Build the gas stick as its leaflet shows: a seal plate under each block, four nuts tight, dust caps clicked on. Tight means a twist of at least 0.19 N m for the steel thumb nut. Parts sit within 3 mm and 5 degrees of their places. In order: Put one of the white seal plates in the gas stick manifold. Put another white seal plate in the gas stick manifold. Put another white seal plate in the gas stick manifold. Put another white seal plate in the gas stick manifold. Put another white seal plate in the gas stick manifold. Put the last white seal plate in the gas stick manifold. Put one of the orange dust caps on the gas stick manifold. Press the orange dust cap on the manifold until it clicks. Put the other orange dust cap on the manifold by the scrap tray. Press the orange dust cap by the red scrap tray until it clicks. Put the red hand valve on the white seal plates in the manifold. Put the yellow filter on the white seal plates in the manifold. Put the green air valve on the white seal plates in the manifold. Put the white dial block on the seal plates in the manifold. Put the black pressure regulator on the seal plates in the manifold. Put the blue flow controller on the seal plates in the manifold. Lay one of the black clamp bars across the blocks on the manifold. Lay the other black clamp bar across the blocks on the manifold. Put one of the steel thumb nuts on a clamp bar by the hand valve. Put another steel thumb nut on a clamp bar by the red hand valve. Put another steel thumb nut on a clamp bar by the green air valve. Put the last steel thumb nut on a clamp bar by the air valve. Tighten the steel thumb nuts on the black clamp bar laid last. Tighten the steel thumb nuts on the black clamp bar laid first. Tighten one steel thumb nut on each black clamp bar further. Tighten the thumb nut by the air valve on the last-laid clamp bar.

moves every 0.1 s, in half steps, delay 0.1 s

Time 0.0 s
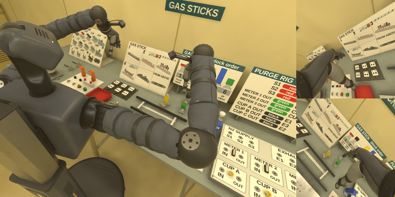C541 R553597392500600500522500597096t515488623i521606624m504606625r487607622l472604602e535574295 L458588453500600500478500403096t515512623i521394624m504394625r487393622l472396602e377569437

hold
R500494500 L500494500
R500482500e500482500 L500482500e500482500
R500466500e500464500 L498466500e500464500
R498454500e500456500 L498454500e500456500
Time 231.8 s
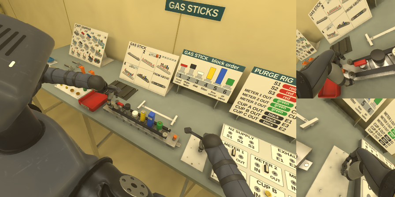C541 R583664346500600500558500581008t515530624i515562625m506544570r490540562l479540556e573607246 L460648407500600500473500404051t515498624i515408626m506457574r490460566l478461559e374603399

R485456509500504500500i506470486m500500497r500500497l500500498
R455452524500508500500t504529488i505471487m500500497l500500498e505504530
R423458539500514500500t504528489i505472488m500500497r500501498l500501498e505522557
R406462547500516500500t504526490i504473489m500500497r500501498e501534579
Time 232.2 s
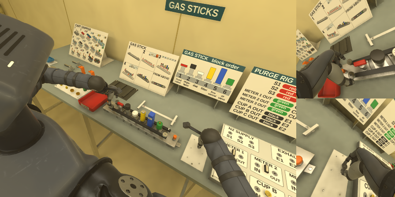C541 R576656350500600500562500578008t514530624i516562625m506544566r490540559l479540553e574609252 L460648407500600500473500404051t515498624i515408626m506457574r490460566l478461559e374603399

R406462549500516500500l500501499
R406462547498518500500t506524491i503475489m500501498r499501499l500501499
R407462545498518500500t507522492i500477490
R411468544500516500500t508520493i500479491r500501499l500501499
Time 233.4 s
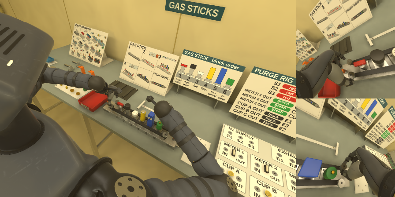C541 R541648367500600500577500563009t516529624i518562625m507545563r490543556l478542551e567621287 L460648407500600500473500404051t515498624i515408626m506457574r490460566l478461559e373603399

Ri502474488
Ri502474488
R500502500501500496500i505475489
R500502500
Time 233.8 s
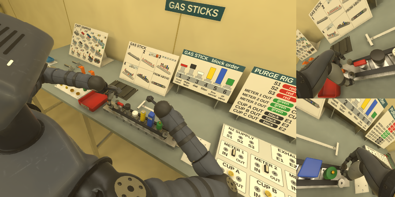C541 R541648367500600500577500563009t516529624i515561625m507545563r490543556l478542551e567621287 L460648407500600500473500404051t515498624i515408626m506457574r490460566l478461559e373603399

R500504500499500498500t504526490i504477490
R500506500
R500508500
R500508500t503525491
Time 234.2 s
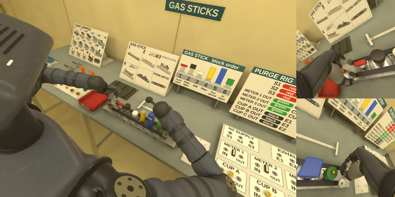C541 R542649367502600499577499563009t516530624i515562625m507545563r490543556l478542551e566621287 L460648407500600500473500404051t515498624i515408626m506457574r490460566l478461559e373603399

hold
hold
hold
R500508498
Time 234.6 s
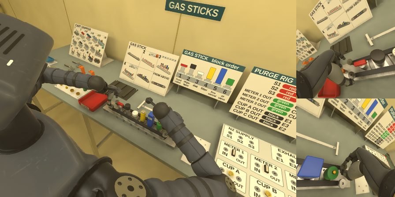C541 R542650367502600499577499563009t516529624i516562625m507545563r490543556l478542551e566621287 L460648407500600500473500404051t515498624i515408626m506457574r490460566l478461559e373603399

R500514498t502519494i503482493 L498498500
R500510500t501506498i501494498
Rt500499500i500501500
Rt500498500i500502500
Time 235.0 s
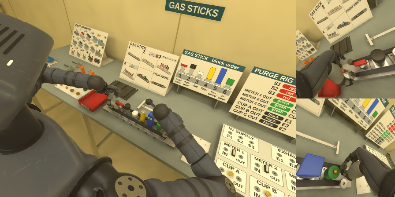C541 R542652367502600499577499563010t516529624i516562625m507545563r490543556l478542551e566622286 L460648407500600500473500404051t515498624i515408626m506457574r490460566l478461559e373603399

Rt500497500i500503500 L500500500498500500500
Rt501497500i500503500
Ri500503500 L500500500
Rt500498500m500499503r500498502l500499502
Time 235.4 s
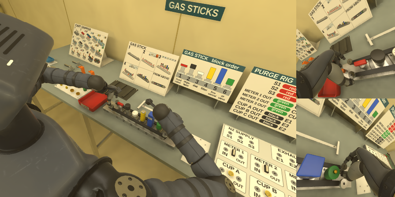C541 R542652367502600499577499563016t516525624i516566625m507545563r490543556l478542551e566622286 L460648407500600499473499404051t515498624i515408626m506457574r490460566l478461559e373603399

R498498500t499499500i500502500m500498507r500499504l500499503
R500484500i499502500m500498507r500498507l501498506
R500470500t499496500i500506500m500499507l500499504
R499476498t499487500i499514500m500500505r500500504
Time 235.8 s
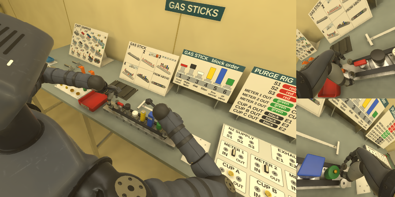C541 R542650367502600499577499563017t516524624i515569625m507543569r490541561l478540555e566621287 L460648407500600499473499404051t515498624i515408626m506457574r490460566l478461559e373603399

R498490493500498500500t499480500i500521500m500501503r500500502l500500502
R498498493t500482500i500518500m500501502r500500502
R498500493501498502500
R498502493501498502500r500500502l501500501
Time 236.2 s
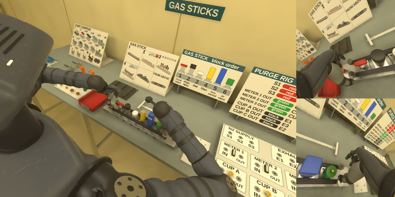C541 R541648366502600499577499564045t515506624i515588625m507544573r490541564l478540558e567621287 L460648407500600499473499404051t515498624i515408626m506457574r490460566l478461559e373603399

R498502491500496500500r500499501
R498500493l500500501
R498500493500498500500l500499501
R496500493500498502500
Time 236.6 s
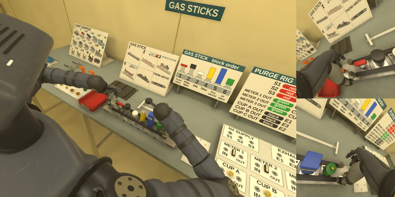C541 R541648365502600500575499566051t515502624i515592625m507544574r490540566l478540559e567621285 L460648407500600499473499404051t515498624i515408626m506457574r490460566l478461559e373603399

R498500493500498502500
R498500493500498500500
R498500493500498500500
R498498493500496500500
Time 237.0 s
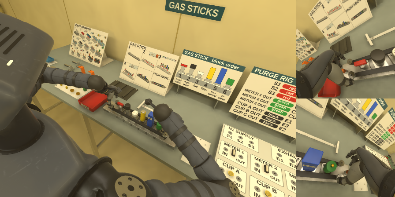C541 R540648363501600500574499567051t515502624i515592625m507544574r490540566l478539559e568621283 L460648407500600499473499404051t515498624i515408626m506457574r490460566l478461559e373603399

R498498493
R498500493500498502500
R498500493500498502500
R498500493
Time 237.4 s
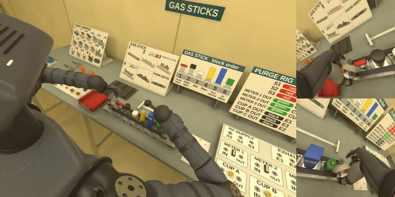C541 R539648361500600500573500569051t515502624i515592625m507544574r490540566l478539559e568621282 L460648407500600499473499404051t515498624i515408626m506457574r490460566l478461559e373603399

R498502493502498500500 L500502500
R499514496 L500514500
R501526502 L499526504
R503520521 L491520518
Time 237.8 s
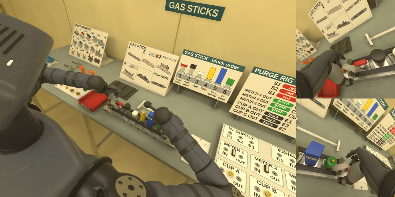C541 R539649360500600500572500570051t515502624i515592625m507544574r490540566l478539559e568621280 L460649407500600500473500404051t515498624i515408626m506457574r490460566l478461559e373604399

R503506538e495498528 L486508534
R513500538 L492500541
R525500531t500505501 L507500541t500495501
R535500515500500500500t499506501 L524500528t501493501
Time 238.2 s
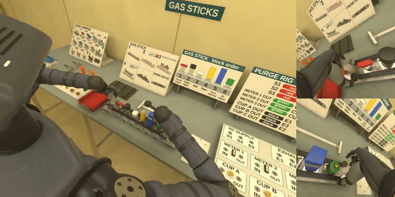C541 R540651367500600500572500570055t517498624i515592625m507544574r490540566l478539559e567621284 L458651414500600499473499404056t513503624i515408626m506457574r490460566l478461559e370604398

R538500495t497507501 L534500510t503494501
R528500476 L535498490
R515500465t493503500 L528498476t506498500
R496500466t497499499 L510498467t502501500e517500504
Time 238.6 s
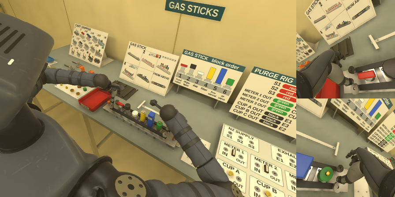C541 R547652365500600500572500569046t517507625i515592625m507544574r490540566l478539559e569620278 L464652416500600499473499404047t515495625i515408626m506457574r490460566l478461559e377605400

R478500472t497495499 L494500466t501504500
R467498490t500494499 L477500476t498506500
R464498504t503491500 L466502486t497507499
R472498505t506491500 L473502493t494507499
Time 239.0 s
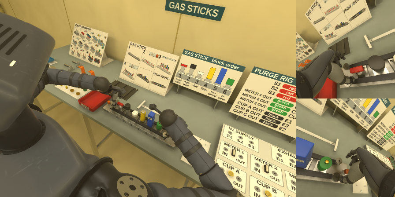C541 R544652361500600500572500569045t510508624i515592625m507544574r490540566l478539559e569620277 L464651410500600500473500404046t520494625i515408626m506457574r490460566l478461559e376605400

R485498504t508494500 Lt491505499
Rt509498500 L493500504t491502499
Rt507501501 Lt493499499
Rt503502501 Lt496497500
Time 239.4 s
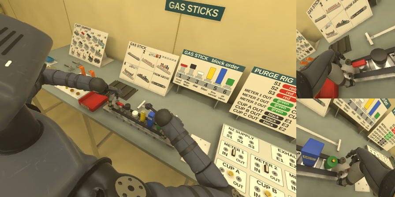C541 R540652362500600500572500570055t517497624i515592625m507544574r490540566l478539559e568621279 L460652409500600499473499404056t514503624i515408626m506457574r490460566l478461559e373605399

Rt501503501 Lt498496500
R498500510t500504500 L494500507t499495500
R494500523t499505500 L483500519t500495500
R500500533t499506500 L484500531t500494501
